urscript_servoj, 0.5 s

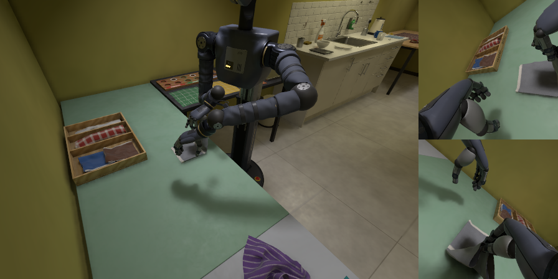R joints 6 -2 -51 120 -40 -102 53, 408 -14 113, 15 -5 -99, 94 -30 15, 0, tips 14 42 126, 20 54 127, 2 50 127, -12 47 121, -28 90 109. L joints 82 39 -100 89 97 -36 -25, 582 92 145, 8 -3 -100, -40 92 -6, 56, tips 15 -12 125, 21 -82 125, 4 -83 126, -13 -83 122, -27 -85 109. Torso joints 757. Base. Camera 1058 568 732, -63 -48 -61, -62 78 2
servoj([0.0992, -0.0263, -0.8866, 2.0902, -0.6897, -1.7720, 0.9168]) # right
rq_move(255) # right
set_thumb([0.014, 0.042, 0.126]) # right
set_index([0.020, 0.054, 0.127]) # right
set_middle([0.002, 0.050, 0.127]) # right
set_ring([-0.012, 0.047, 0.121]) # right
set_little([-0.028, 0.090, 0.109]) # right
servoj([1.4299, 0.6869, -1.7409, 1.5481, 1.6953, -0.6241, -0.4347]) # left
rq_move(108) # left
set_thumb([0.015, -0.012, 0.125]) # left
set_index([0.021, -0.082, 0.125]) # left
set_middle([0.004, -0.083, 0.126]) # left
set_ring([-0.013, -0.083, 0.122]) # left
set_little([-0.027, -0.085, 0.109]) # left
set_torso([0.757])
set_base([0.000, 0.000, 0.0000])

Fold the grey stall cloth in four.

servoj([0.1447, -0.0216, -0.8627, 2.0831, -0.6060, -1.8162, 0.9152]) # right
rq_move(254) # right
set_thumb([0.018, 0.069, 0.116]) # right
set_index([0.019, 0.038, 0.121]) # right
set_middle([0.004, 0.041, 0.122]) # right
servoj([1.4301, 0.6866, -1.7400, 1.5469, 1.6970, -0.6253, -0.4360]) # left
set_middle([0.004, -0.082, 0.126]) # left
set_base([0.000, 0.000, -0.0003])
